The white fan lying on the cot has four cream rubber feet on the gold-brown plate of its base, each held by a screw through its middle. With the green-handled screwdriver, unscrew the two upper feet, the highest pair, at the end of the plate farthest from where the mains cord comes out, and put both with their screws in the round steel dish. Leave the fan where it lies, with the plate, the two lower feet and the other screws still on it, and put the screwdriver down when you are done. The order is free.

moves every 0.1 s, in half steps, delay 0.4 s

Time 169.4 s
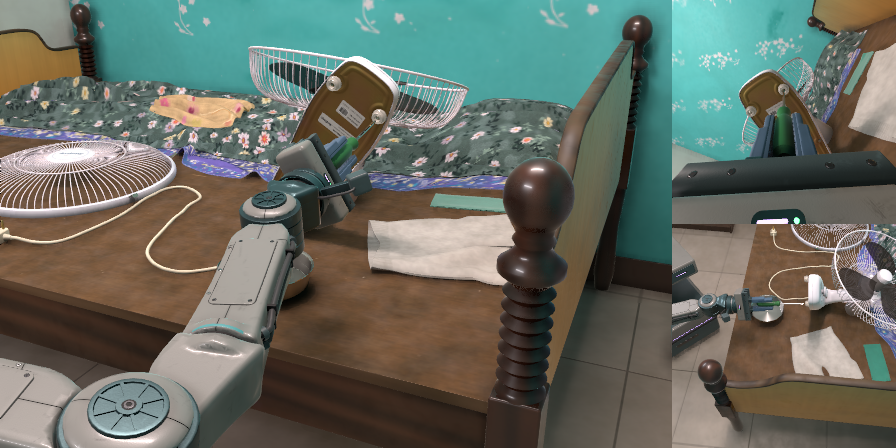C522 R501568494538489592546589492020e459584356

R506498512
R504498511498502496500
R502498510494504488500
R501498506486504470500
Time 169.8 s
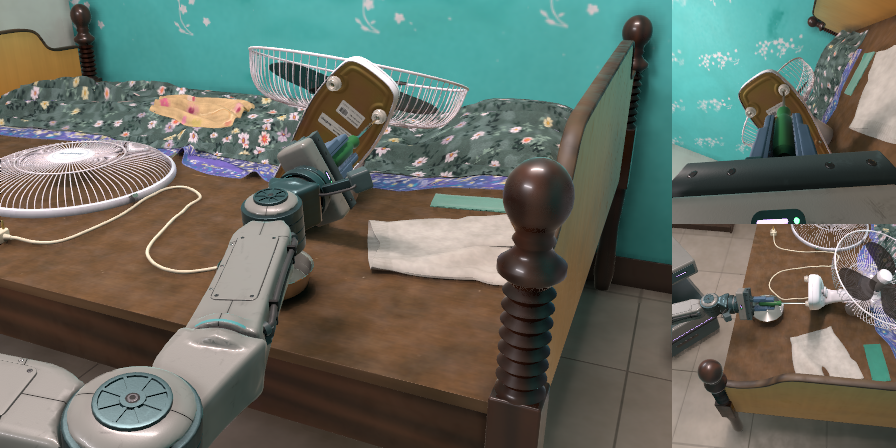C522 R501568496538489592546588492020e459584357

R498498506476506450500
R496498505462510423500
R493496505453514400500
R493494505446514386500
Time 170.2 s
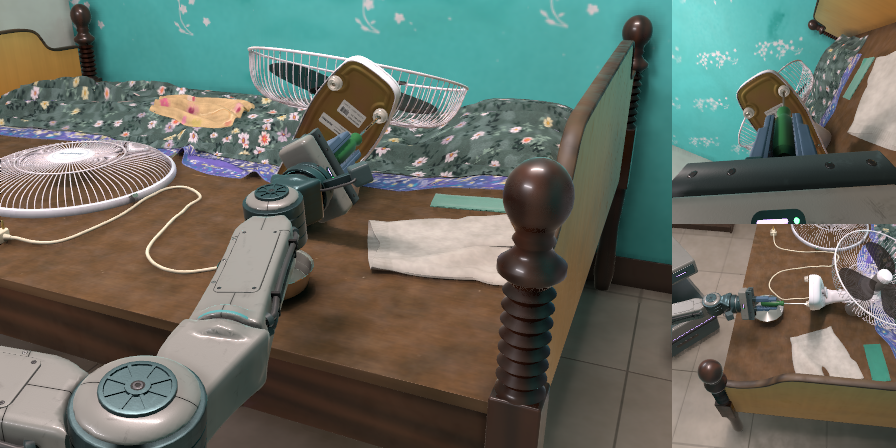C522 R502567498539489591551586489020e460583359

R493492505445514383500e497392516
R493494505445514383500e493388525
R493494505445514383500e486390533
R495494503445512383500e482396542
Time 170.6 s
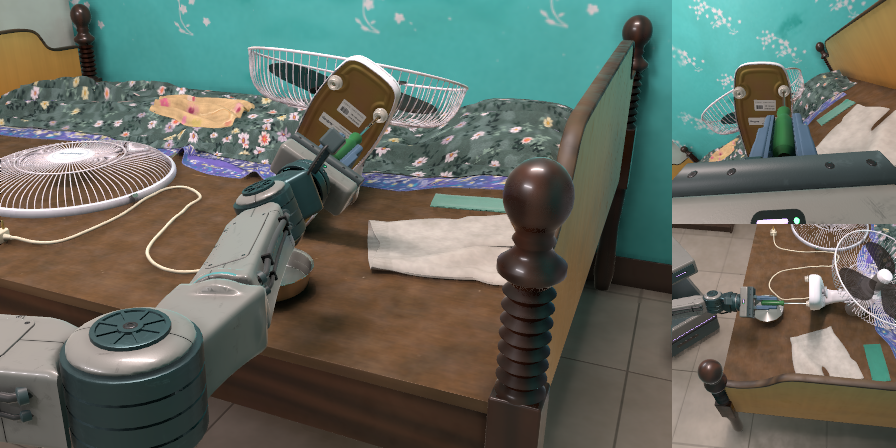C522 R502567498542491590585540465020e460571359

R495496503445512383500
R493496505445512383500
R493498505445514383500
R495496506445514383500
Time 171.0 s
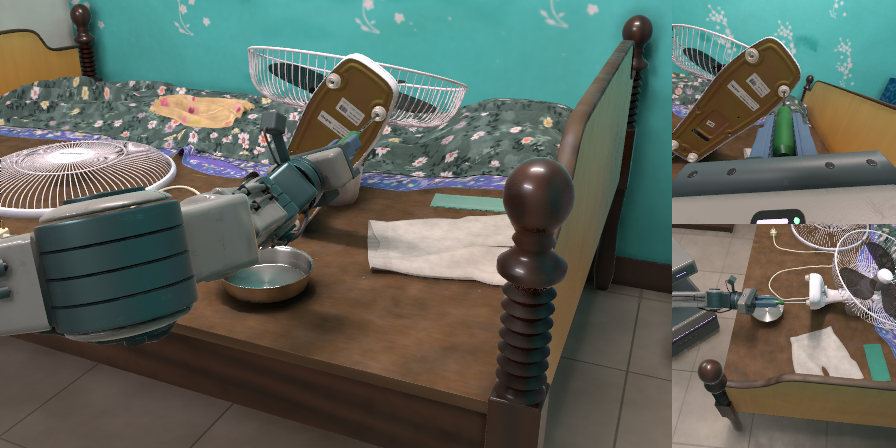C522 R502567498546491588577455455020e459549363

R495498506445514383500
R495498506445512383500
R495500506445512383500
R495500506444514385500
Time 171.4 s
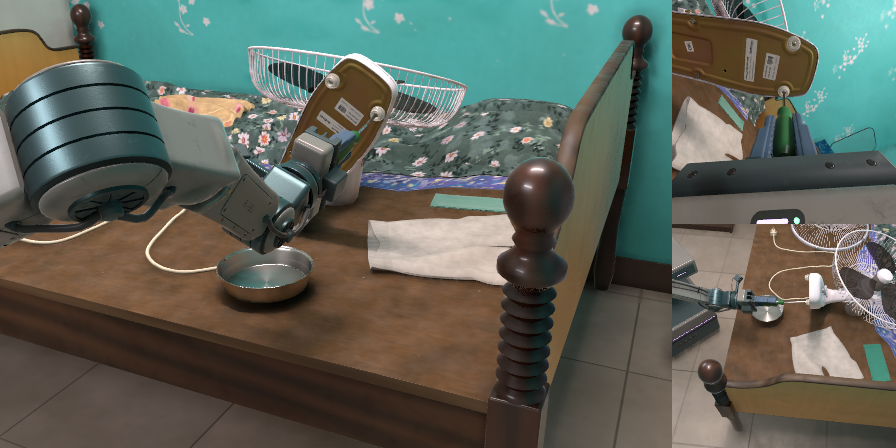C522 R502567497548488587513403480020e454530374

R495500506444514385500
R497500507443514384500
R497500507444514382500
R497502507445514383500
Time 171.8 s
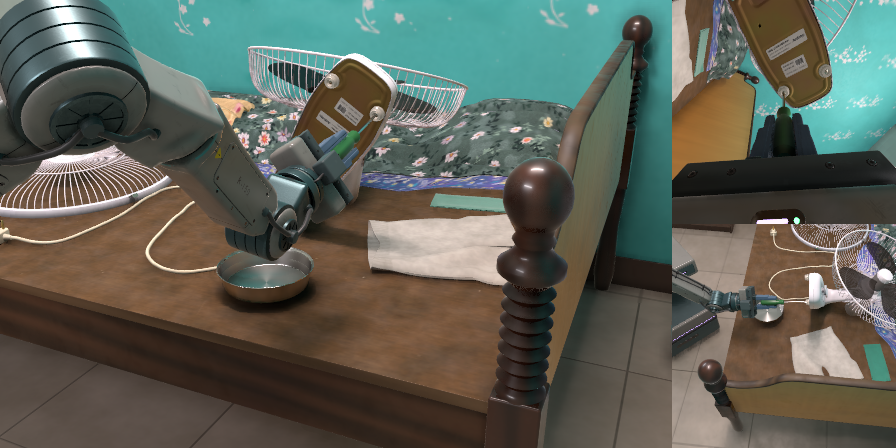C522 R502567497546483587439423518020e448520386

R498502506444514385500
R498500506444514385500
R498500506444514385500
R499500507444514385500
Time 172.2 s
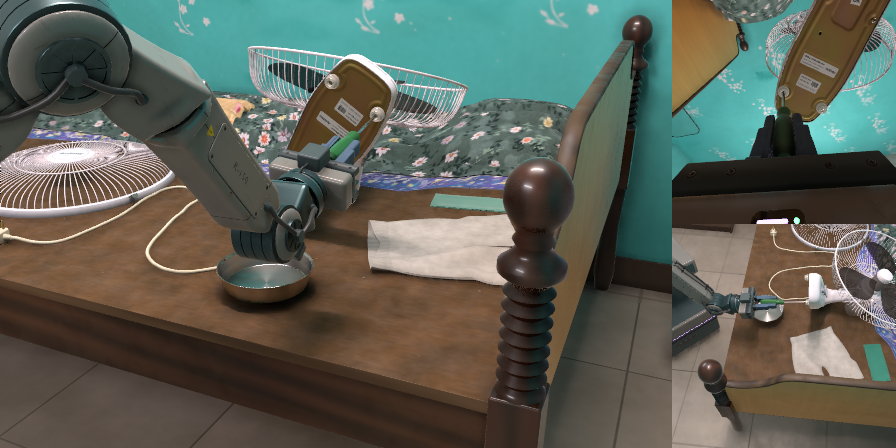C522 R502567497543481588410500544020e443515396

R499500507445514383500
R498500506445514383500
R498500506444514382500
R498500506444514382500
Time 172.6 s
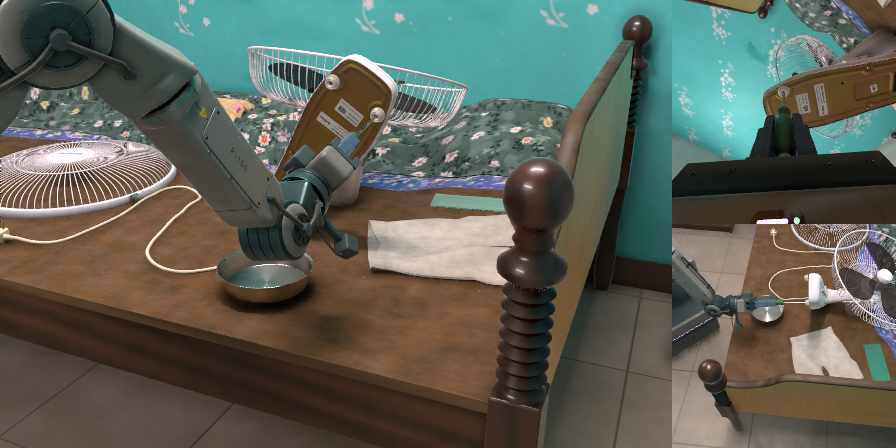C522 R503567497540483590448577537020e438512405

R498500506445514383500
R498500506447514385500
R498500506445514383500
R498500506445514383500
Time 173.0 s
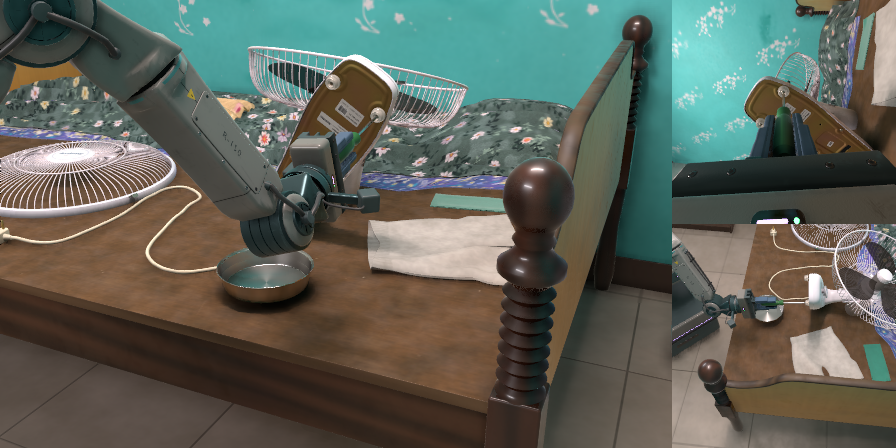C522 R503567496539488591534594498020e430509415

R498500506447512390500
R498500506466508428500
R498500506484502469500
hold
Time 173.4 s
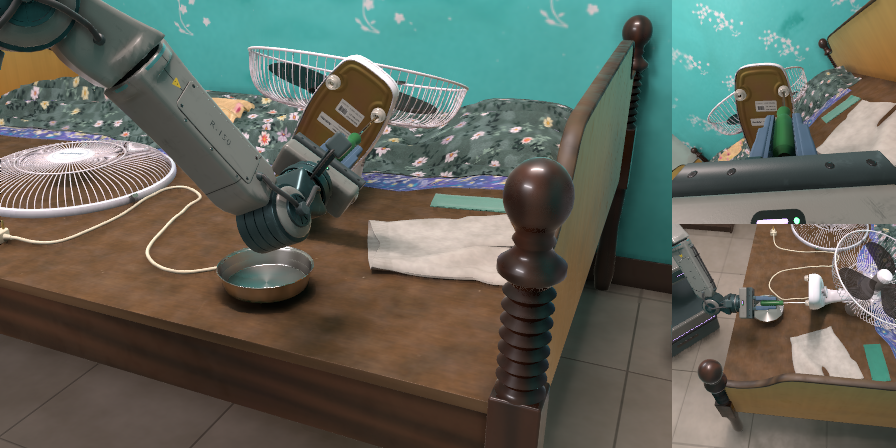C522 R503567496541490590583545467020e426508421

R498500506498496499500
hold
R500502503
R504502498
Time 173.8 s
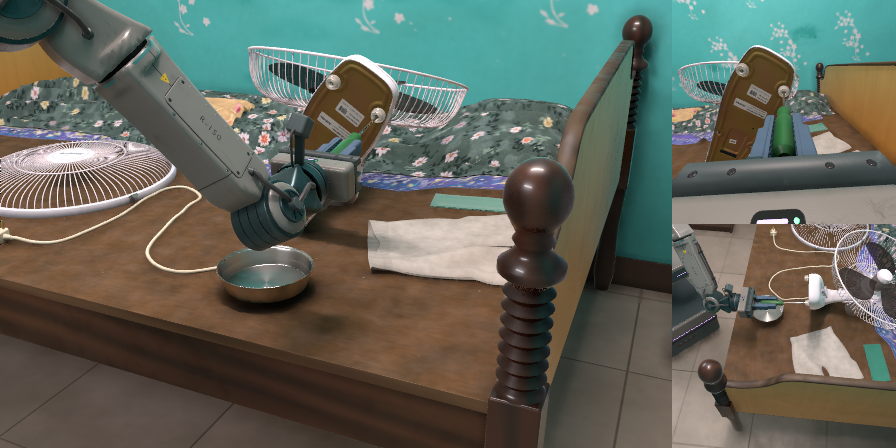C522 R503567496544491590590501456020e421508426

R505504494
R502504491
R498504490
R497502487
R496500486511496522500
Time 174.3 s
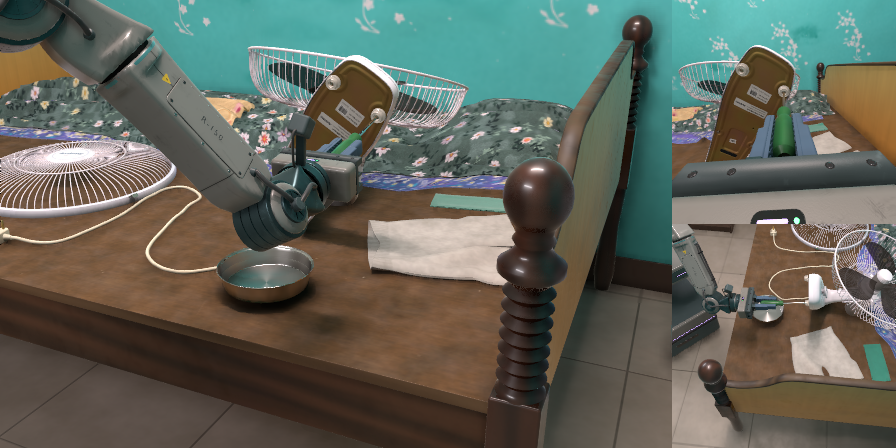C522 R504567496543491590590501457020e422509426

R496500486529490562500
R497500487543486597500
R498500493548484609500
R498500499550484610500
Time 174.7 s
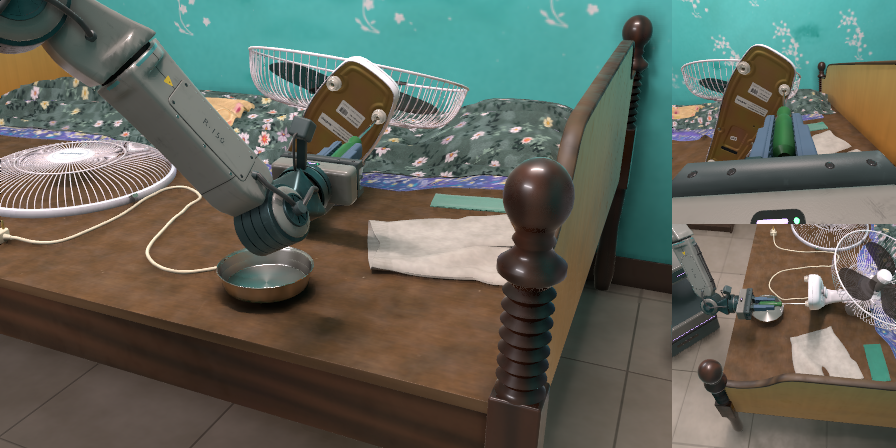C522 R503568494542491590591500458020e422509426

R497502503550484610500
R499500502550484610500
R497500500550482610500
R498500499548482609500
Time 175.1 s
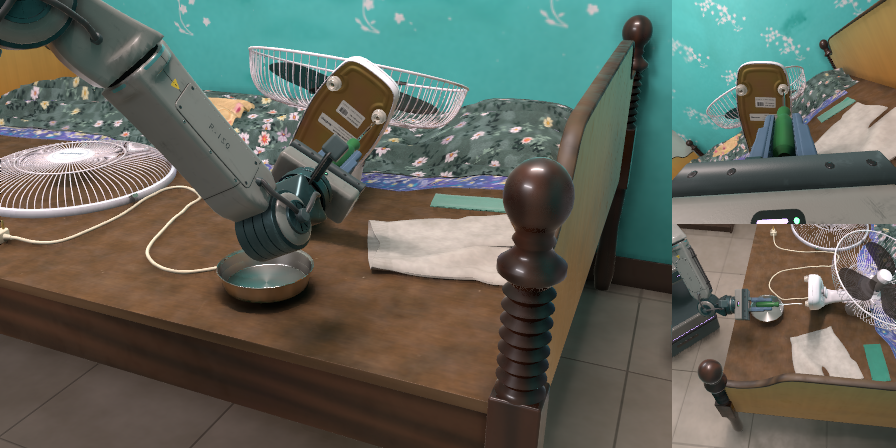C522 R503568492539490591577558473020e426508419

R498500499548484609500
R499498502550484610500
R499498502550484610500
R499498502550482610500
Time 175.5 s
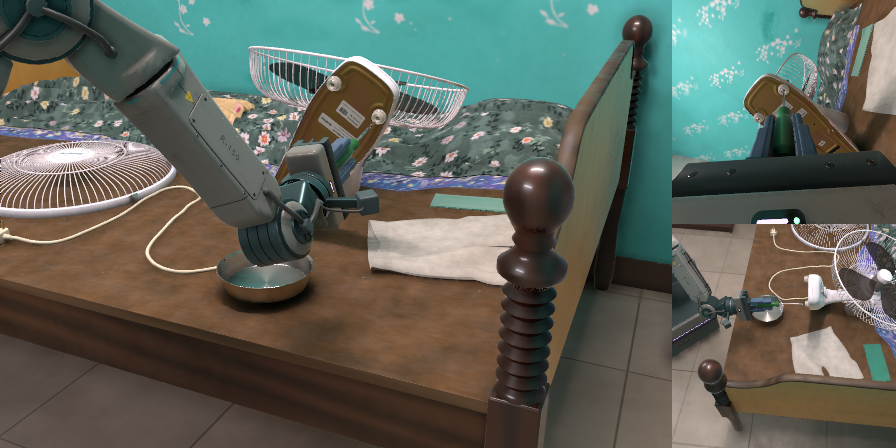C522 R502568492538487592514599509020e432509411

R497498500551482608500
R497500500551484608500
R498500499548484609500
R498498499548482609500
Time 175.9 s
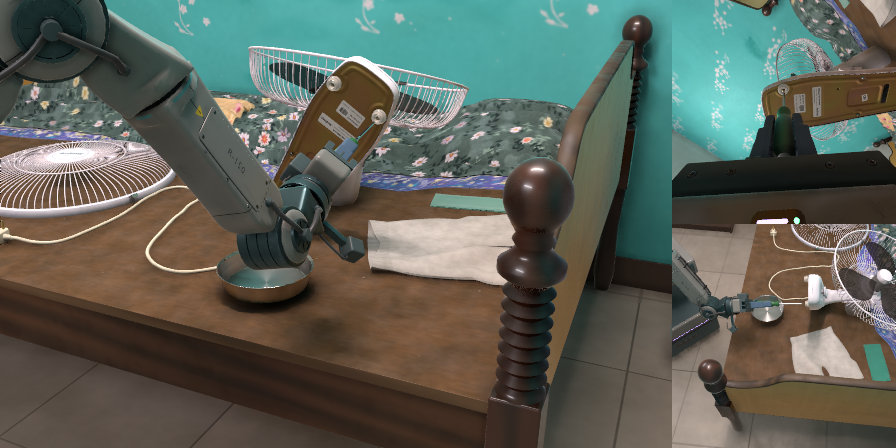C522 R502568493539484591442572538020e437511404

R498498499551482608500
R499498502551482608500
R500498500551484608500
R500498500550484610500
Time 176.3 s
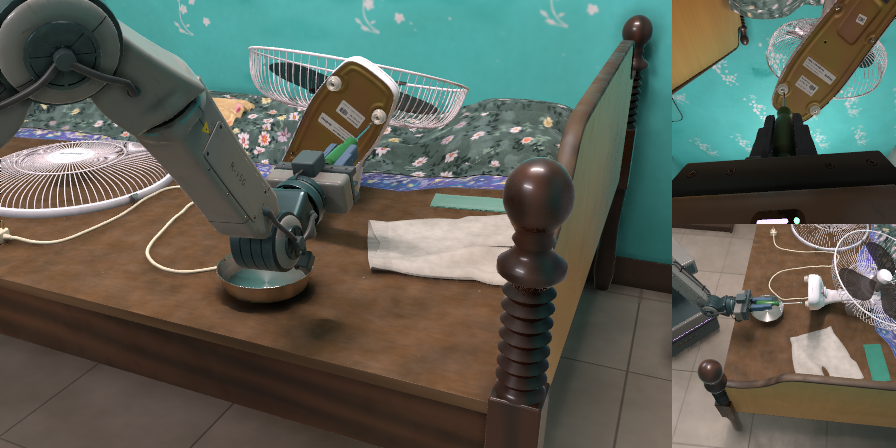C522 R501568493542482589409496542020e441513396

R498498499550482610500
R498498499551482608500
R501498498551482608500
R500500500551484608500e529560436
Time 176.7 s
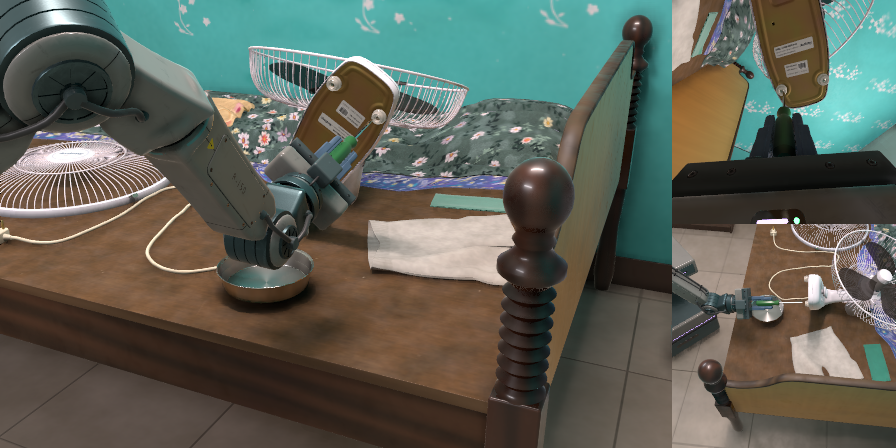C522 R501568493545484588438423517020e446517387

R501498498551484608500
R501500498551482608500
R501498498552482607500
R501500498549484607500
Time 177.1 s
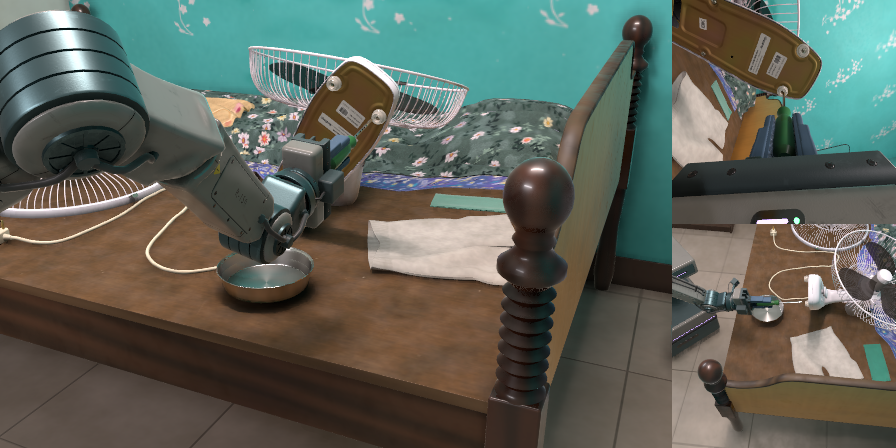C522 R501568493546488588510402481020e451523376

R500500500549484607500
R500502500551484608500
R500504500551484608500
R500504500552484607500e504630483
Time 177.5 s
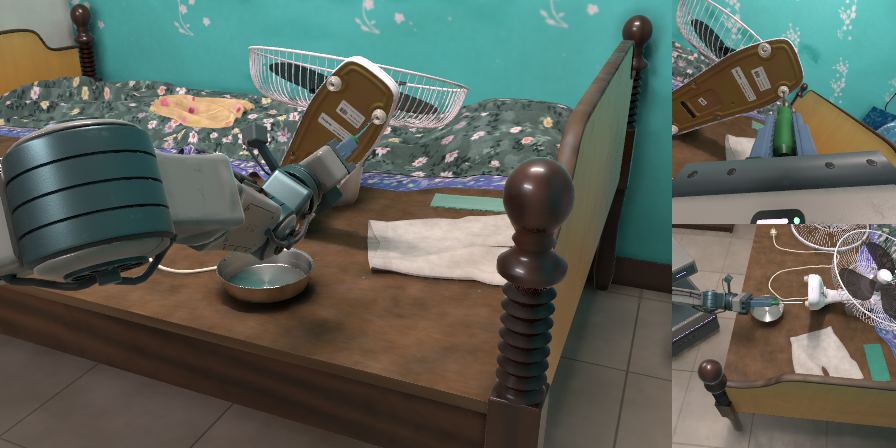C522 R501568493544491589575449458020e456540363

R500502500552484607500e498634493
R499504502545486593500
R500502503531490566500e494576508
R500500503518494538500
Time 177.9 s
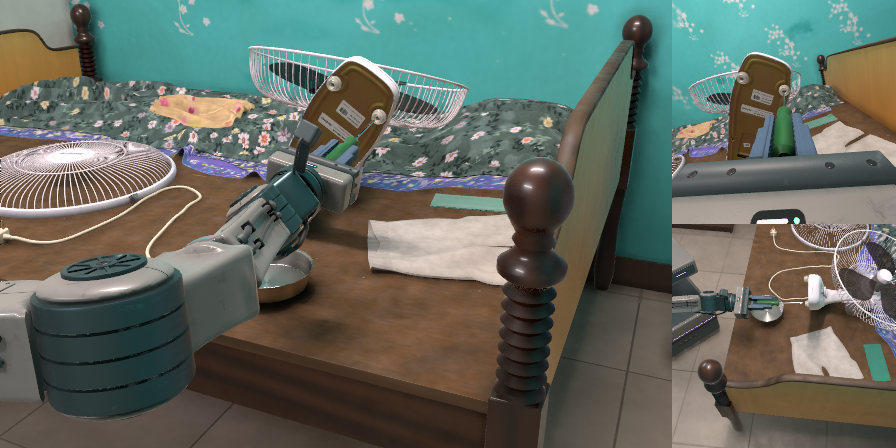C522 R500568494541492591588530463020e459561355

R500500503
hold
hold
hold
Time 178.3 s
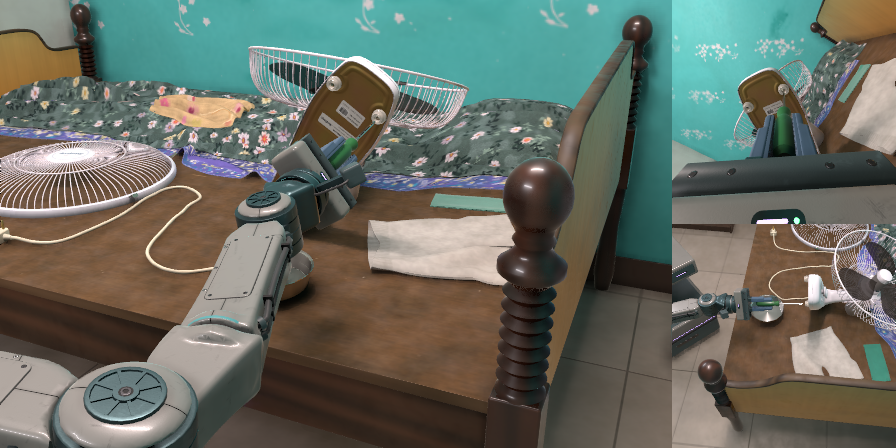C522 R500568494538489592552585488020e459583355

R502500507
R506498512
R506498515
R507496511
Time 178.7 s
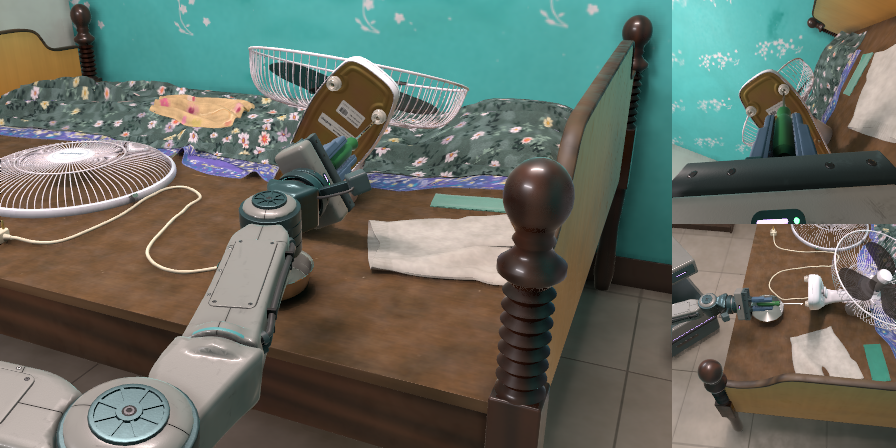C522 R500568494538489592546588492020e458585356

R504498511498502496500
R502498510494502488500
R499498507487504471500
R498498506475506451500
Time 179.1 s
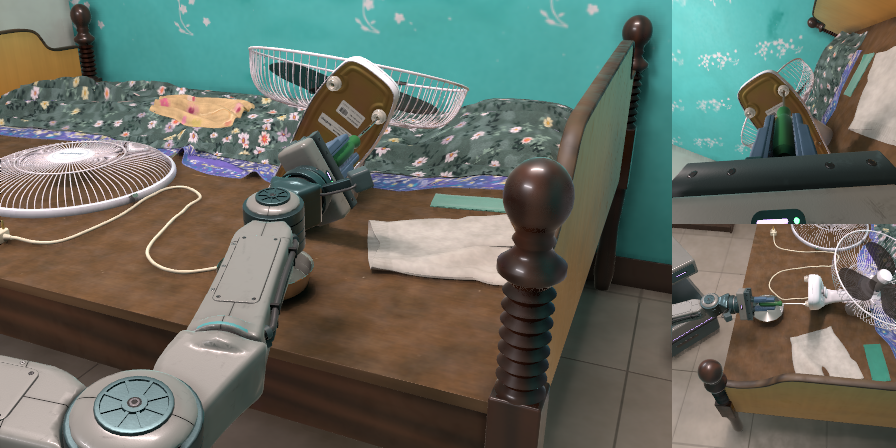C522 R501568496538489592546588492020e459585358

R496498505462510423500
R495496506453514400500
R493496505447514387500e503400505
R493494505444514385500
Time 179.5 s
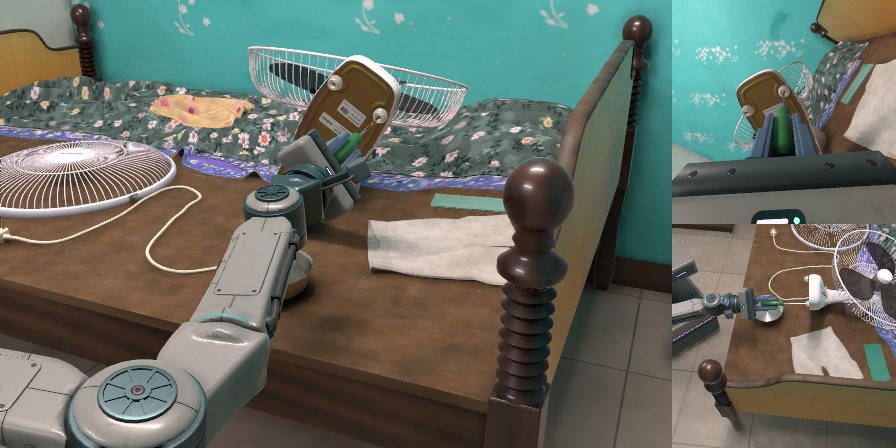C522 R502567498539489591557581485020e459584359

R493494505444514382500
R493494505444514382500
R493496505445514383500
R493496505445512383500
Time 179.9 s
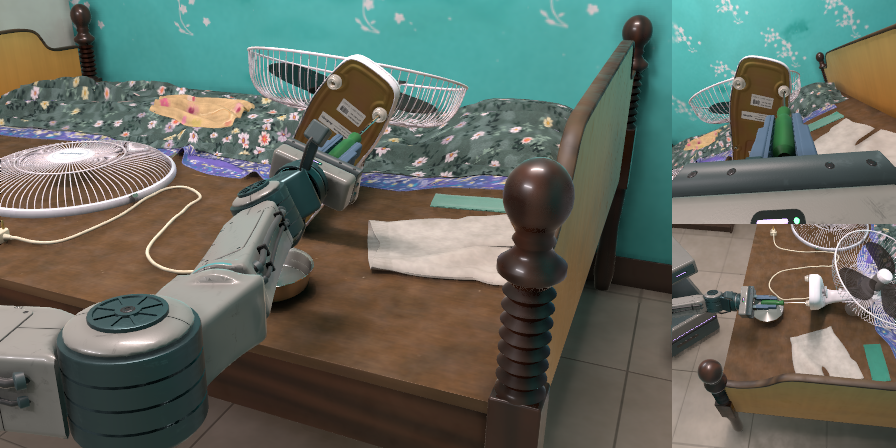C522 R502567498543491590589519460020e461569359

R495496506445512383500
R493496505444512385500
R495498506444514385500
R495498506445514383500
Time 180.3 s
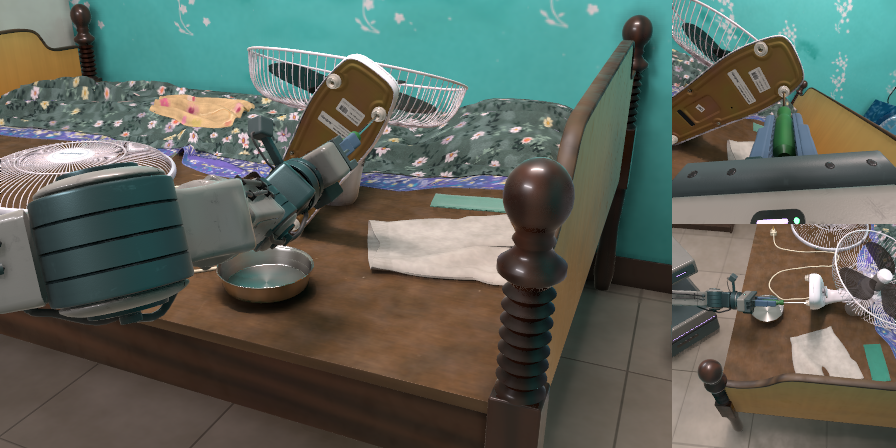C522 R502567498547490588565436458020e458545365

R495498506444512382500
R495500506443512384500
R495500506444514385500
R497500507444514385500
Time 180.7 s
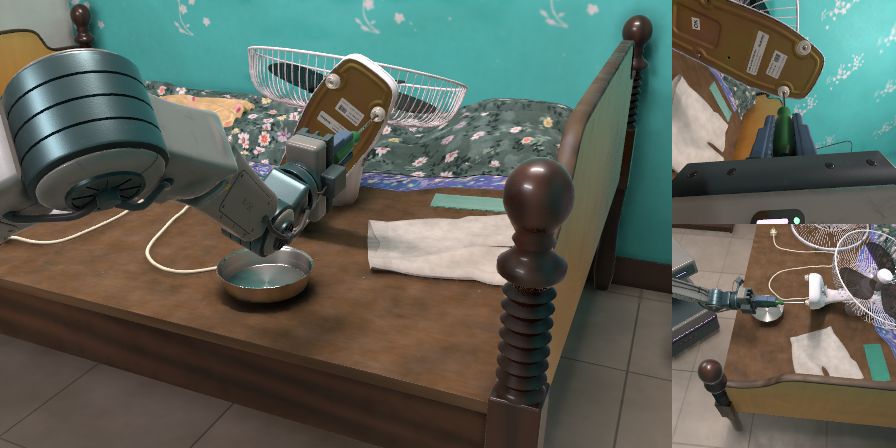C522 R502567497548486587493401488020e453528376

R498500506443514384500
R498500506443514384500
R497500507445514383500
R497500507444514385500
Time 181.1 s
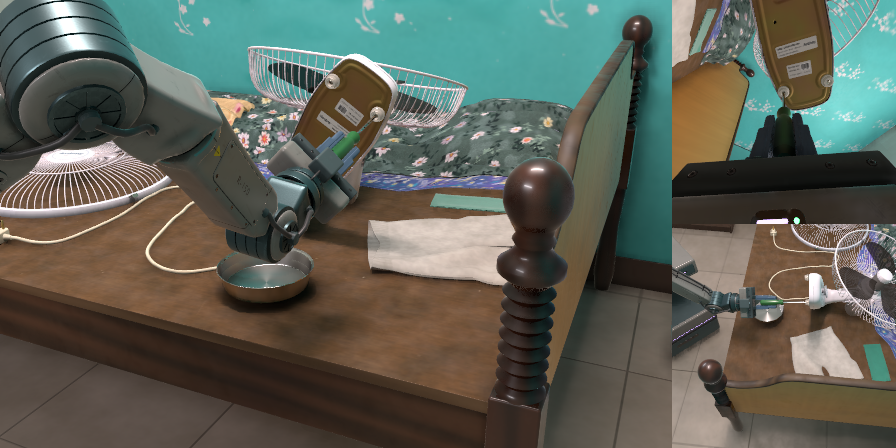C522 R502567497546483587426439527020e447519387

R498500506444514385500
R498502506443514384500
R498502506444514382500
R498500506445514383500
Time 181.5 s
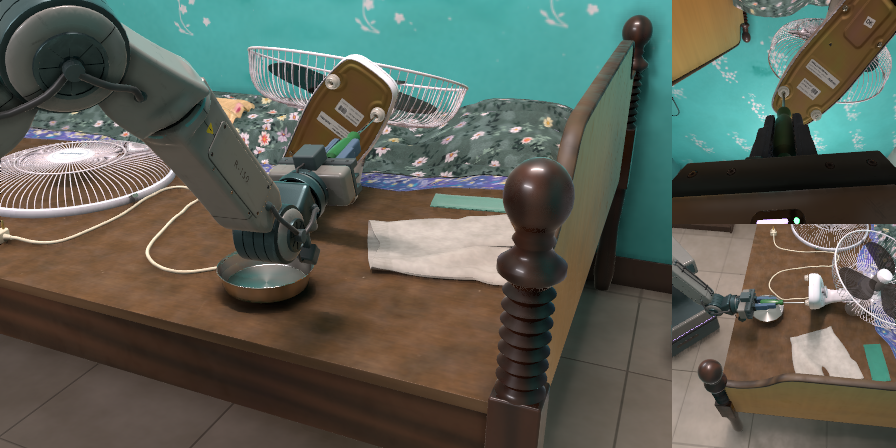C522 R502567497542482589414522545020e442514397

R499500507444514385500
R499498507444514385500
R498500506445514383500
R498500506445514383500
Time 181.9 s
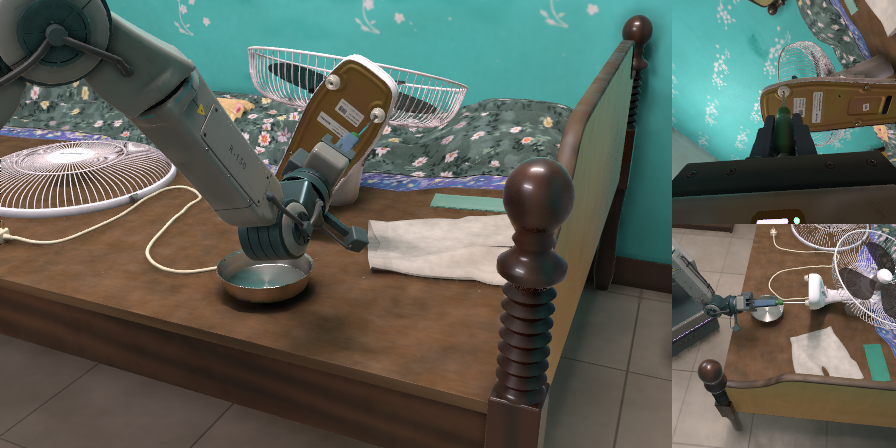C522 R503567496540484590466589531020e437511406

R498500506445514383500
R498498506445514383500
R498500506445514383500
R498500506447512390500
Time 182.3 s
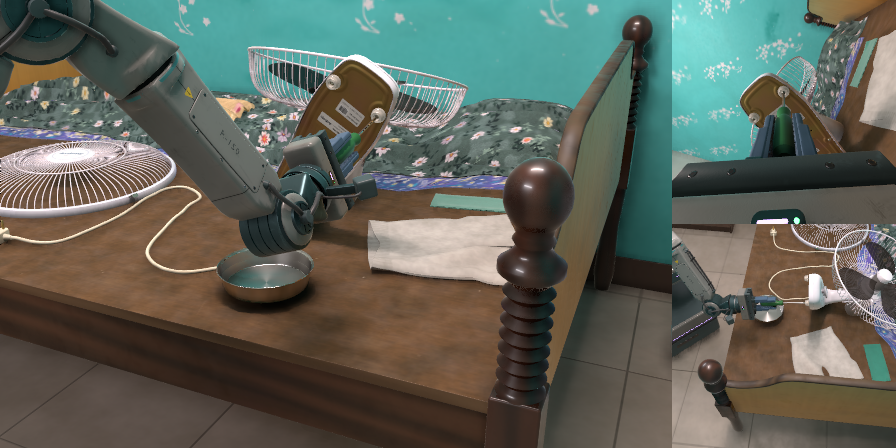C522 R503567496540488591543590493020e431509413

R498498506466506428500
R498500506484500469500
hold
R497500507
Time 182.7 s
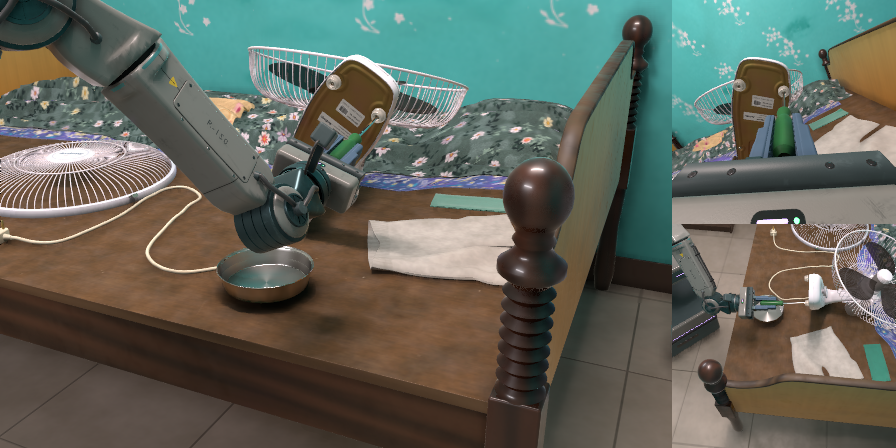C522 R503567496543490590589525461020e425508422

hold
R499500504
R503502497
R503504493
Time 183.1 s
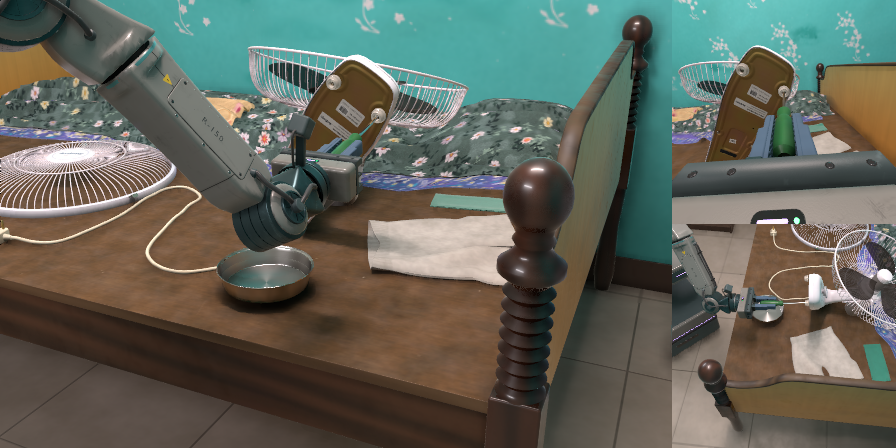C522 R504567496543491590590501457020e422508425

R502504491
R498502490
R497502487
R496502486511498522500
R496502486528492564500
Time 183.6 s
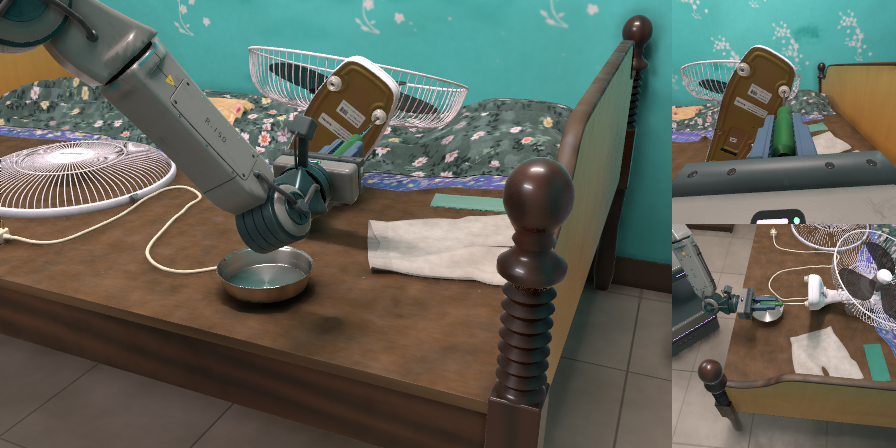C522 R504567495542491590591500458020e423509425

R496500489543486597500
R499500492548484609500
R498500499550484610500
R499500502550484610500
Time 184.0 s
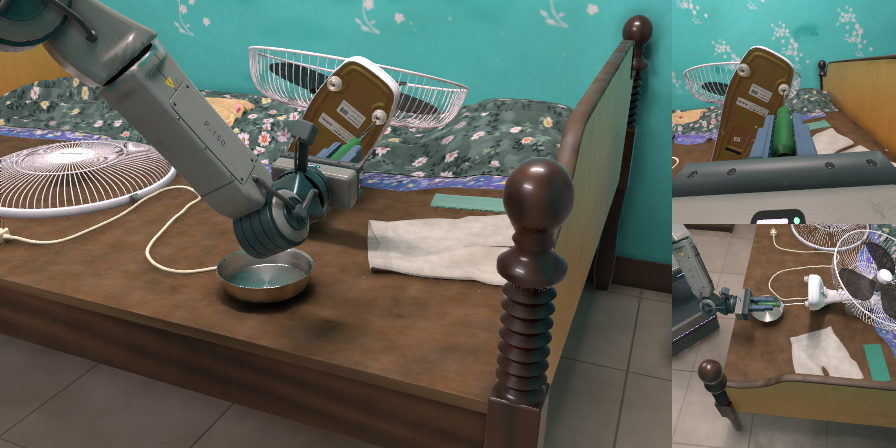C522 R503568493542491590591511459020e423508424

R499500502550484610500
R499500502550484610500
R497498500550484610500
R497498500551484608500
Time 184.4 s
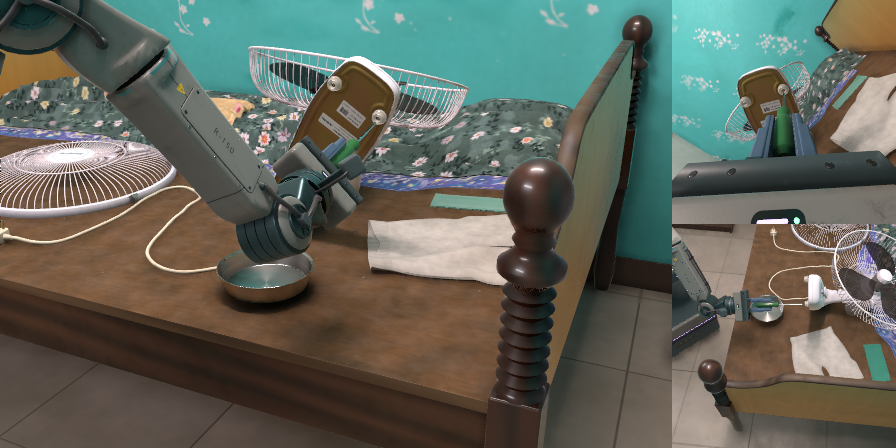C522 R503568492539489591557581485020e428508416

R498500499551482608500
R499500502550482610500
R499500502548482609500
R497498500548484609500
